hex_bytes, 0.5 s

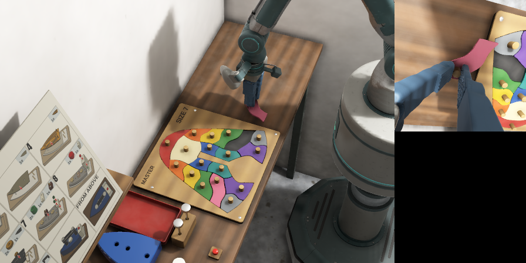R 106 1281 1143, -1 100 -6, -49 -6 -87, 13. Camera 1336, -4 78 63, 100 5 0

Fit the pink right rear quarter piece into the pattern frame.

81595E81D80786B390E77
